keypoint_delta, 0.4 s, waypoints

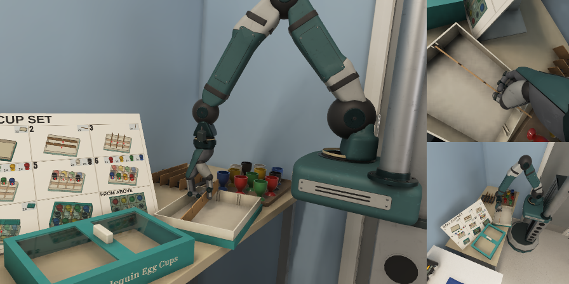R 14 304 911, 57 78 -26, -71 63 33, 0, tips 18 54 118, 23 60 99, 4 67 104. Base. Camera 354, 1 16 99, 100 -6 0

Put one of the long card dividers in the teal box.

R500501496500499497501500498t502508496i500500501m500500500 B500500500
